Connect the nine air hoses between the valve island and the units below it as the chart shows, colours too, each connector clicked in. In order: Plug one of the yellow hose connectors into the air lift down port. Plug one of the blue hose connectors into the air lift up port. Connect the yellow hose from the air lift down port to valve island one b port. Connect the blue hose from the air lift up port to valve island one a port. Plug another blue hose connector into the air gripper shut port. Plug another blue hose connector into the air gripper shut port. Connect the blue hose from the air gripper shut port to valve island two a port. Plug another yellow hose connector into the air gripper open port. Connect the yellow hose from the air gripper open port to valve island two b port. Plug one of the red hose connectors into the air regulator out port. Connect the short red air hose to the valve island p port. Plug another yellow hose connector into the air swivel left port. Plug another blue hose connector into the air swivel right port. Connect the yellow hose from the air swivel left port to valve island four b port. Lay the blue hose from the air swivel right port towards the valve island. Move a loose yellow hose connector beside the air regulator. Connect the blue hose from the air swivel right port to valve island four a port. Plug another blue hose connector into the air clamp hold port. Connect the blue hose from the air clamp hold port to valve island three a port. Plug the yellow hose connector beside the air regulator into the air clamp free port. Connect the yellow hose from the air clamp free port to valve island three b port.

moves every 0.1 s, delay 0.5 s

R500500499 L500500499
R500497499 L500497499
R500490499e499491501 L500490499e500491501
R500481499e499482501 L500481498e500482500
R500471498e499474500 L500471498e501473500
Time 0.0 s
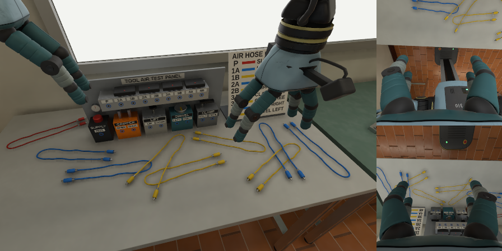C541 R537555314500600498403500475112t519434631i519566631m481566631r481434631e595501265 L448534304499600500597501525112t519566631i519434631m481434631r481566631e400514255 E486541

R500466498e499470500 L500466498e502470501
R500466498e499469500 L500466498e502469501
R500468499e499469501 L500468499e501470501
R500472499e499470501 L500472499e499471500
R500478499e500473502 L500478499e498475500
hold
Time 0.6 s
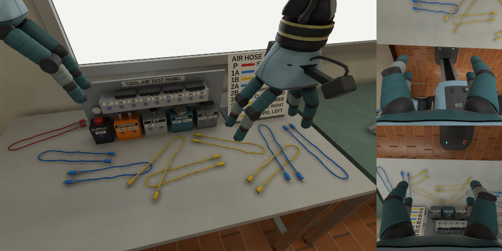C541 R537555314500600498403500475112t519434631i519566631m481566631r481434631e595501264 L448533303499600500597501524112t519566631i519434631m481434631r481566631e400514255 E486541

hold
hold
hold
hold
hold
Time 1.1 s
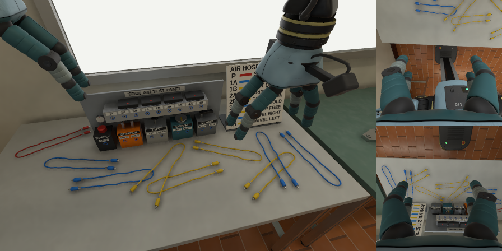C541 R537554314500600498403500475112t519434631i519566631m481566631r481434631e595500264 L448532304499600500597501524112t519566631i519434631m481434631r481566631e400514255 E486541

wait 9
R499501498499500502500
R496503497498499506500e502501499
R493505496496498512500e505502497
R488506496494498519500e508504494
R483506496493499526500e511506492
R479504498493500534500e515509490
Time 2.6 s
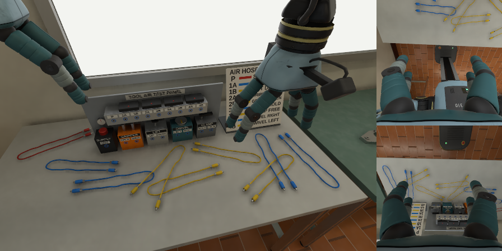C541 R537555314500600498403500475112t519434631i519566631m481566631r481434631e595501264 L448533303499600500597501525112t519566631i519434631m481434631r481566631e400514255 E486541

R476499503495503542500e518512488
R475493512498507548500e521515486
R478485524501513553500e523518485
R487479538505522556500e525522485
R502477554508532556500e527526484
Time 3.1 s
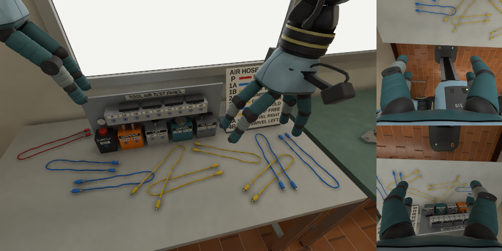C541 R533557313484598492405482473112t519434631i519566631m481566631r481434631e597502263 L448533303499600500597501525112t519566631i519434631m481434631r481566631e400514255 E486541

R523483569509543552500e528530483
R548498579506554545500e528534484
R572525580499562535500e527537484
R589560570488566523500e526539486
R597599547476565509500e524542487
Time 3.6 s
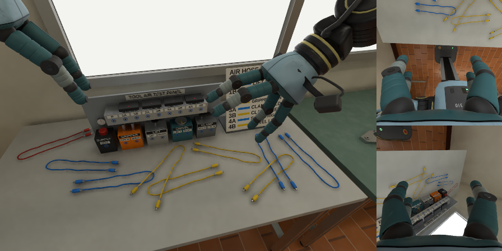C541 R523554318430571494431430482112t519434631i519566631m481566631r481434631e605507258 L448533303499600500597501525112t519566631i519434631m481434631r481566631e400514255 E486541

R594630516465558495500e523546486
R583643484460543479500e521548485
R569629462462523465500e517548484
R556598455468503455500e514548484
R548564459475486450500e511546486
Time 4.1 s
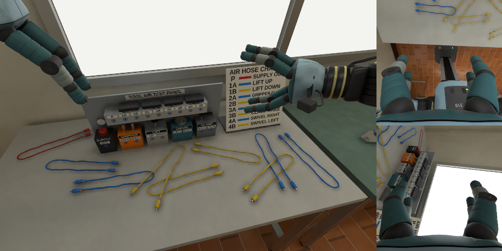C541 R539553348417521552480402507112t519434631i519566631m481566631r481434631e615519252 L448533304499600500597501525112t519566631i519434631m481434631r481566631e400514255 E486541

R542540465479474451500e509545489
R538526468481467455500e506543494
R532518469481462460500e505541498
R525512468480460466500e503538504
R520507468479459472500e502534508 Le500502500
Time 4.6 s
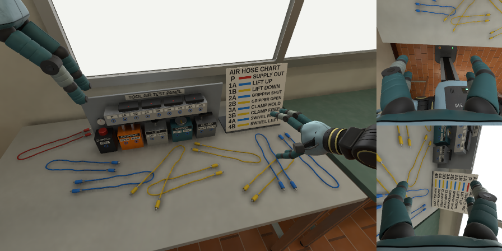C541 R572601349464561570474421555112t519434631i519566631m481566631r481434631e622536246 L448533304499600500597501525112t519566631i519434631m481434631r481566631e400514255 E486541

R515504469479459477500e500532511
R511500470480460482500e499527513
R509497473481462485500e499523514
R507495475483465489500e498519514
R506494479485469491500e499515512
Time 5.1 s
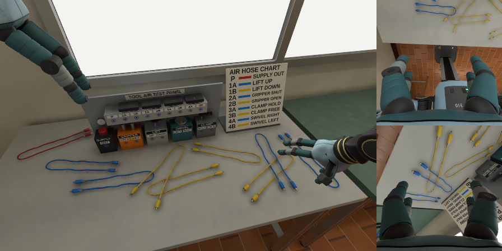C541 R587614335486590542418466546112t519434631i519566631m481566631r481434631e625552242 L448533304499600500597501524112t519566631i519434631m481434631r481566631e400514255 E486541

R504494482487474494500e499512511
R503494486490480496500e499509509
R502495490493486497500e499506507
R501496494496491498500
hold
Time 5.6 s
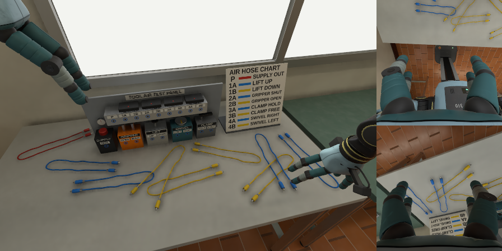C541 R592615323496599513400495503112t519434631i519566631m481566631r481434631e625563245 L448534304499600500597501525112t519566631i519434631m481434631r481566631e400514255 E486541

hold
hold
hold
hold
hold
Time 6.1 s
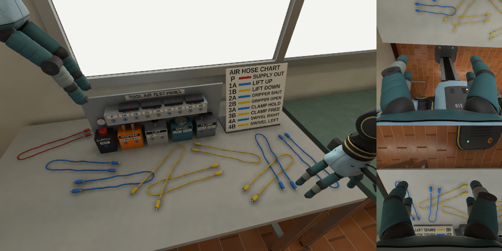C541 R594613318500600499403500476112t519434631i519566631m481566631r481434631e624567248 L448534304499600500597501524112t519566631i519434631m481434631r481566631e400514255 E486541

R499499498
R499498497
hold
hold
hold
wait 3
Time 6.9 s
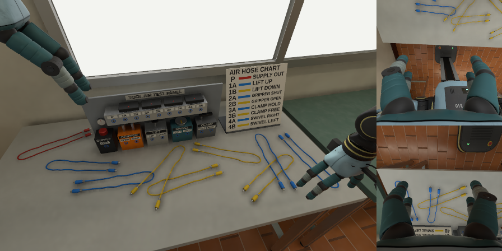C541 R594613317500600499403500474112t519434631i519566631m481566631r481434631e624567248 L448534304499600500597501525112t519566631i519434631m481434631r481566631e400514255 E486541

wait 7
L500500498
L503502498500501497500
L510505498499503491500
L519507497497505484500e494508500
L530509495496507475500e490512500
L541507492494508467500e487515499
L550501488492507458500e483520499
L557491485490505449500e481525499
L559476485487501441500e478530497
L555459488483496434500e476534495
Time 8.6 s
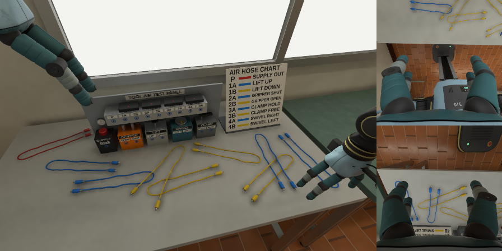C541 R594613317500600499403500474112t519434631i519566631m481566631r481434631e624567248 L451535303505600499597495522112t519566631i519434631m481434631r481566631e399516256 E486541

L545441497479489429500e474537492
L527427511473481426500e473540488
L503421531466472425500e473542484
L476427554458464427500e474543480
L449447577448457432500e475543475
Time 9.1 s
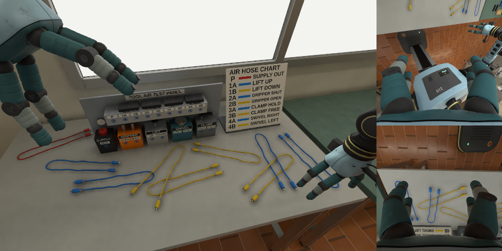C541 R594613317500600499403500474112t519434631i519566631m481566631r481434631e624567248 L471534299554583487584448517112t519566631i519434631m481434631r481566631e393522255 E486541

L426482594439453440500e477541471
L411528601429451449500e479540467
L406577594421452460500
L408621572415455471500e485532462
L411648542415458484500e487524458
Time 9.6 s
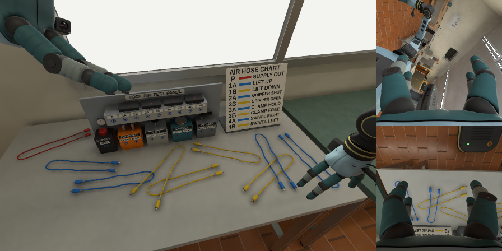C541 R594613317500600499403500474112t519434631i519566631m481566631r481434631e624567248 L482506305600501494504416554112t519566631i519434631m481434631r481566631e384536251 E486541

L410656508419462497500
L407649476424466508500
L404634448429471514500
L404617425434476518500
L404601404438480520500
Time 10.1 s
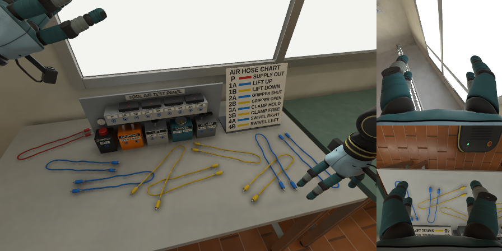C541 R594613317500600499403500474112t519434631i519566631m481566631r481434631e624567248 L451515342565471570427503569112t519566631i519434631m481434631r481566631e377550239 E486541

L405586387442485521500
Re499500501 L410573377447489519500e508509442
L423562376452493515500e513516443
L441552383458497509500e515523449
L462545396464499504500e516525459
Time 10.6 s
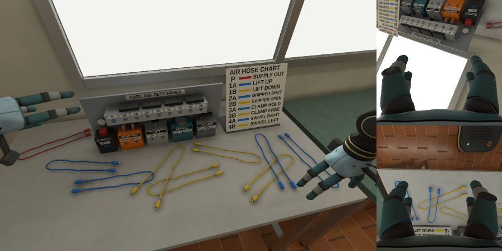C541 R594613317500600499403500474112t519434631i519566631m481566631r481434631e624567248 L414571337525553581407537504112t519566631i519434631m481434631r481566631e373554221 E486541

L478537413470501500500e515524468
L490529431476502497500e514523474
L497522448482502496500e511518483
L500514466487502497500e507513489
L501508480
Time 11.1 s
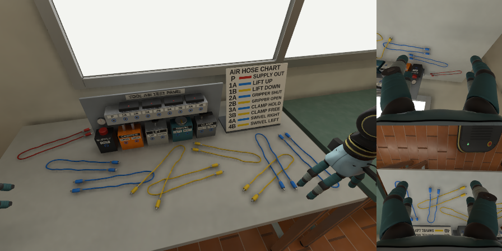C541 R594612317500600499403500474112t519434631i519566631m481566631r481434631e625567249 L381600292498594533404507475112t519566631i519434631m481434631r481566631e377557199 E486541

hold
hold
hold
hold
hold
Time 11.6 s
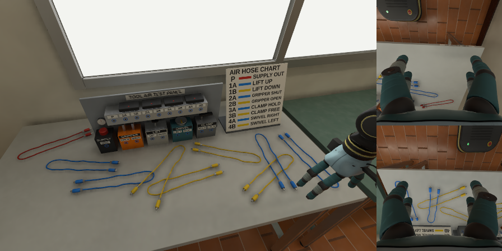C541 R594613318500600499403500474112t519434631i519566631m481566631r481434631e625567249 L376612266501600503403501475112t519566631i519434631m481434631r481566631e382566188 E486541

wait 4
E505507
E522528
E542554
E555571
L500499498 E551566
hold
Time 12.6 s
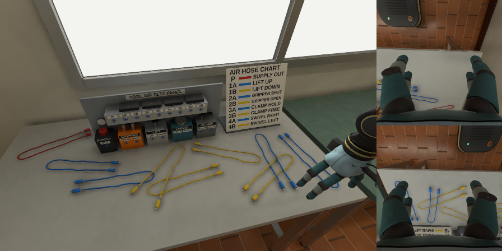C541 R594613318500600499403500474112t519434631i519566631m481566631r481434631e625567249 L376613263501600500403501476112t519566631i519434631m481434631r481566631e382567188 E486541

hold
L500500499
hold
hold
hold
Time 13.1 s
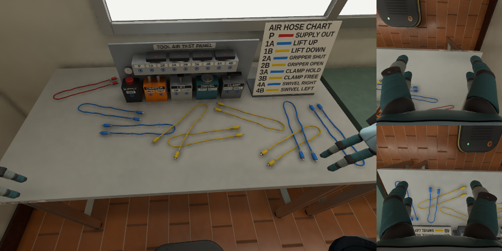C555 R609608302500600499400500493112t519434631i519566631m481566631r481434631e626562228 L384608289501600499400501494112t519566631i519434631m481434631r481566631e377562213 E497555

hold
B502499499
B510497493
B522494485
B535490476
B546487469
B553484464
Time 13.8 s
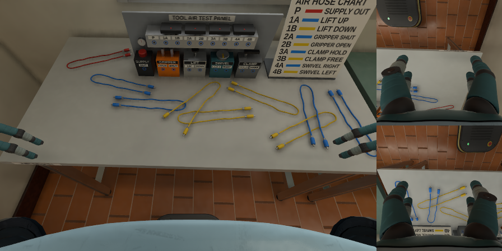C559 R612607296500600499400500499112t519434631i519566631m481566631r481434631e625561222 L387607296501600499400501500112t519566631i519434631m481434631r481566631e376561222 E500560

B557483461
B558482461
R501500498 B555483463
B548485467
B538489473
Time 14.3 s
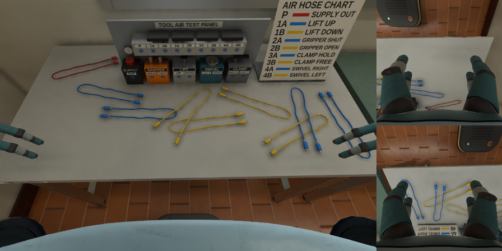C559 R613607297500600499400500499112t519434631i519566631m481566631r481434631e626561224 L388607297501600500400501500112t519566631i519434631m481434631r481566631e376561223 E500560

R499499496500500500500 B526493482
B512497491
hold
hold
hold
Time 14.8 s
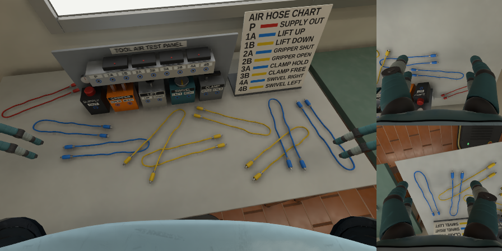C559 R612607296500600498400500499112t519434631i519566631m481566631r481434631e625561221 L387607296501600499400501500112t519566631i519434631m481434631r481566631e376561220 E500560

hold
R501501503
hold
hold
hold
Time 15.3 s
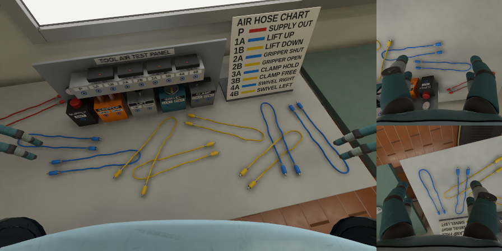C559 R612607296500600499400500499112t519434631i519566631m481566631r481434631e625561222 L387607296501600500400501500112t519566631i519434631m481434631r481566631e376561221 E500560

L507503499500492500500t500491500i500510500m500510500r500491500
L515508500500483499500t500488500i500512500m500512500r500488500
L524513500500472499500t500489500i500512500m500512500r500488500
L530517500500465499500t500489500i500511500m500511500r500489500
L535519499500460500500t500489500i500511500m500511500r500489500e498499510
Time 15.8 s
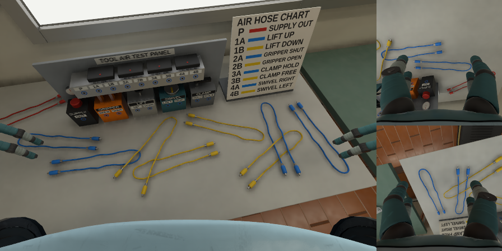C559 R612607296500600498400500499112t519434631i519566631m481566631r481434631e625561222 L387607296501600499400501500112t519566631i519434631m481434631r481566631e376561221 E500560

L537521499500458499500t500489496i500511497m500511497r500489497
L538521499500458499500t500489489i500511491m500511491r500489491
L538521498500457499500t500485483i500513486m500513486r500487486
L538521499500457499500t500486484i500515483m500515483r500485483
L538522499500457499500t500488488i500513486m500513486r500487486
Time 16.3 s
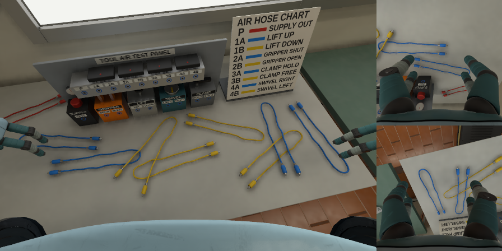C559 R612607296500600498400500499112t519434631i519566631m481566631r481434631e625561222 L393610296501600499403501477090t519553631i519447631m481447631r481553631e375560223 E500560

L537522500500457499500t500491493i500510490m500510490r500490490
L537522500500457499500t500493496i500508494m500508494r500491494
L537521500500457499500t500497499i500506498m500506498r500494498
L537521499501458499500t500498499i500501498m500501498r500499498
L537521499501458499500i500502499m500502499r500498499
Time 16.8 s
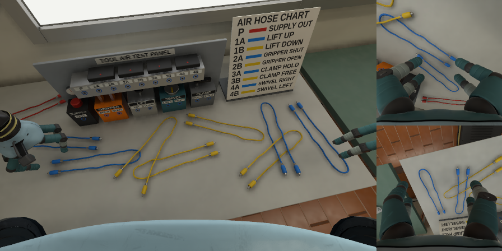C559 R612607296500600498400500499112t519434631i519566631m481566631r481434631e625561222 L407618296501600500430501429051t519532616i519465620m481465620r481535620e374558229 E500560

Re499500500 L536521499501458499500r500499499e505496540
L534521499501457499500e506499540
L533521499501457498500
L532522499501457498500
L532522499501457498500
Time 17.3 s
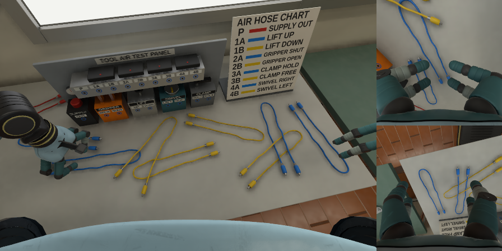C559 R612607296500600498400500499112t519434631i519566631m481566631r481434631e625561222 L422627296501600500479501402030t519523609i519477610m481477610r481523610e373553241 E500560

L530522498500459499500
L527522499500462499500
L522524499500469499500
L516524499501476499500
L510519499501485499500
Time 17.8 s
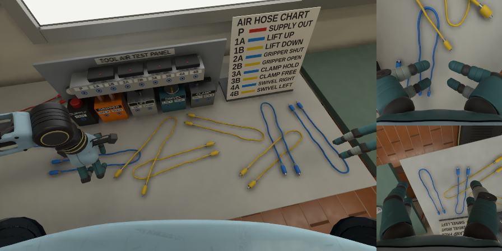C559 R612607296500600498400500499112t519434631i519566631m481566631r481434631e625561222 L435635296501600502534501406028t519522609i519478609m481478609r481522609e375552257 E500560

hold
hold
hold
L499500499
hold
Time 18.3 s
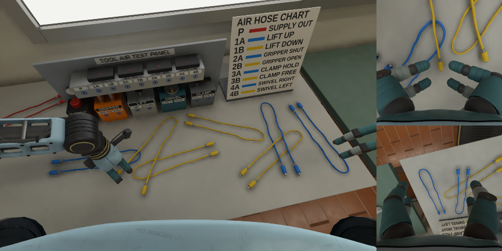C559 R612607296500600498400500499112t519434631i519566631m481566631r481434631e625561222 L445644296500600502573501432028t519522609i519478609m481478609r481522609e381556270 E500560

L499502499t500495500i500505500m500505500r500495500e502498503
L498511501500497500500
L498522504500494500500t500495500i500505500m500505500r500495500
L497527504500494500500t500495500i500505500m500505500r500495500
L498527502t500495500i500505500m500505500r500495500
L498521501t500495500i500505500m500505500r500495500
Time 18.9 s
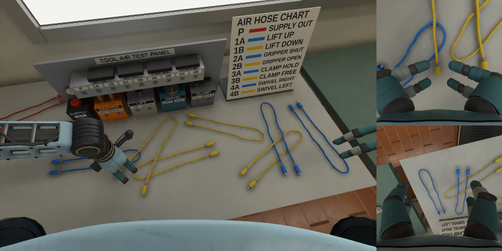C559 R612607296500600498400500499112t519434631i519566631m481566631r481434631e625561222 L447647297501600503578501437028t519522609i519478609m481478609r481522609e382558271 E500560

L499516499t500495500i500505500m500505500r500495500
L499511499t500495500i500505500m500503500r500495500
L500508499500500500500t500495500i500505500m500499500r500500501
L499508499t500495500i500505500r500501501
Lt500495500i500505500
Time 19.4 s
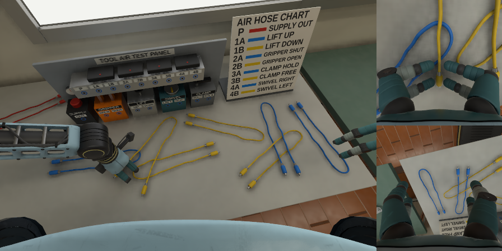C559 R612607296500600498400500499112t519434631i519566631m481566631r481434631e625561222 L446655298501600502581501442012t519514609i519485609m481485609r481515609e383560274 E500560

Lt500499499i500503498m500503499r500497499
L498507499t500495496i500509494m500509495r500491495
L498504499t500492493i500514489m500514490r500486490
L497499499t500491493i500515489m500515490r500486490
L497492499i500514490m500514491
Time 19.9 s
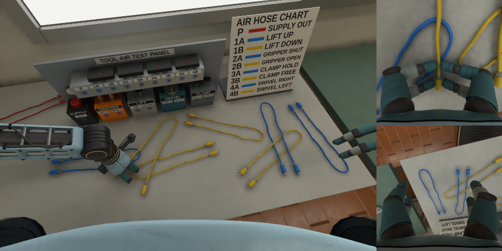C559 R612607297500600498400500499112t519434631i519566631m481566631r481434631e625561223 L446657298500600502581501442002t519508609i519490609m481486608r481512608e384561276 E500560

L497484499
L498475499
L499470499e493486492
L500470499
L499473500
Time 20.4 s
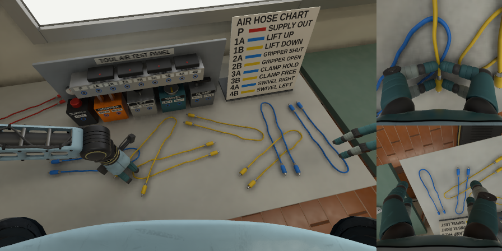C559 R612607296500600498400500499112t519434631i519566631m481566631r481434631e625561222 L446657298500600502582501442000t519508608i519491607m481488607r481511607e384561275 E500560

L500481500
hold
hold
hold
hold
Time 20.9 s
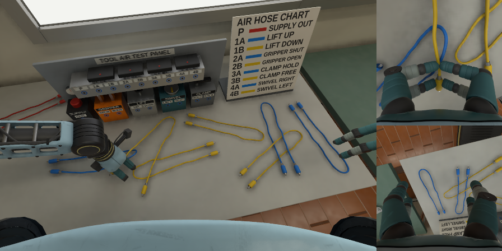C559 R612607296500600498400500499112t519434631i519566631m481566631r481434631e625561222 L446648298501600503582501442000t519508608i519492607m481488607r481511607e382558272 E500560

hold
L499500499
hold
hold
hold
hold
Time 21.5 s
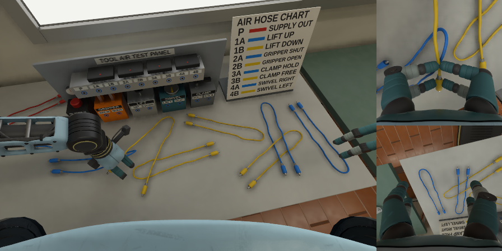C559 R612607296500600498400500499112t519434631i519566631m481566631r481434631e625561222 L446644298500600502581501442000t519508608i519492607m481488607r481511607e381556271 E500560

hold
L502497502500507500500
L505495505500515500500
L509494511500526500500
L511495515500534501500
L513497519500540501500e516494525
L514498521500543501500
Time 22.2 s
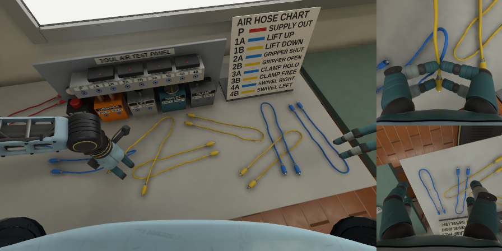C559 R612607296500600498400500499112t519434631i519566631m481566631r481434631e625561222 L446644298500600502581501442000t519507608i519492607m481488607r481511607e381556271 E500560

L515499523500544500500
L515499524500544500500
L515497525500545500500
L515496526500545500500
L515496527501545500500e521492522
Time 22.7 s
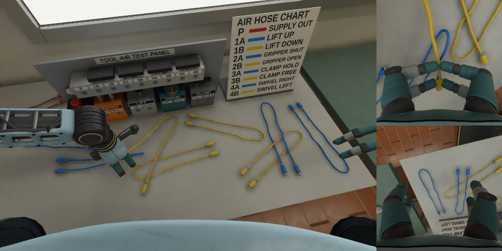C559 R612607296500600498400500499112t519434631i519566631m481566631r481434631e625561222 L449643302500600502559501419000t519507608i519492607m481488607r481511607e384555276 E500560

L515496527501545500500e522494521
L514497528501545501500e522495520
L514497529501545501500e521498518
L514498529501545501500e521499517
L515498528501545500500e521499516
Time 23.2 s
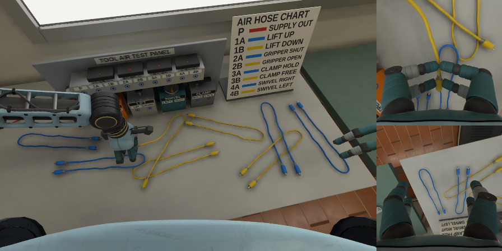C559 R612607296500600498400500499112t519434631i519566631m481566631r481434631e625561222 L454642311500600501504501400000t519507608i519492607m481488607r481511607e391553285 E500560

L515500527501545500500e521500515
L515503525501544500500e521501514
L514507522502542500500e521505513
L513510518502539500500e519507511
L509514514502533500500r500486490e516506509
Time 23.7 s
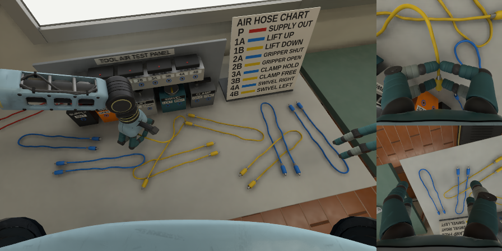C559 R612607296500600498400500499112t519434631i519566631m481566631r481434631e625561222 L459641322500600501448501415000t519507608i519492607m481488607r481511607e399552292 E500560

L505516511502526500500e512508506
L501513510501517500500
L499507510
L497503509
L497501507m500514490
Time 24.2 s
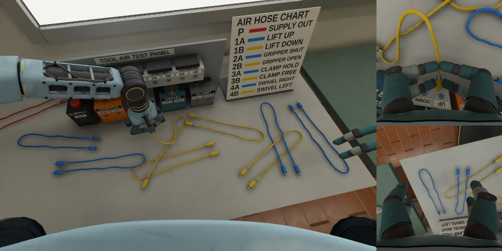C559 R612607296500600498400500499112t519434631i519566631m481566631r481434631e625561222 L465643332501600502410501457000t519507608i519493607m481488607r481511607e407552297 E500560

hold
hold
hold
hold
hold
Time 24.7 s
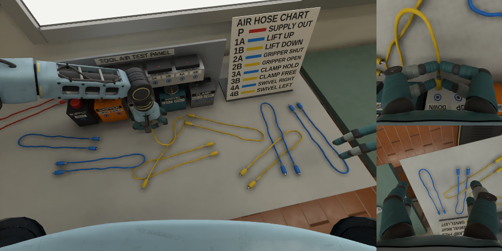C559 R612608296500600498400500499112t519434631i519566631m481566631r481434631e625561222 L466648337501600502402501479000t519507608i519493607m481488607r481511608e410555299 E500560

hold
hold
L498499500
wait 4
L500499503
L501498507
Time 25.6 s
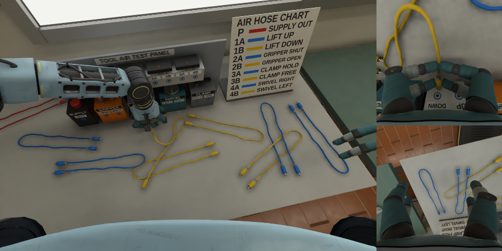C559 R612608296500600498400500499112t519434631i519566631m481566631r481434631e625561222 L465648338501600503402501479000t519507608i519493607m481488608r481511608e410555299 E500560

L501498510
L499499511
L497500512
L496500513
L496500513
L496499513
L497500512
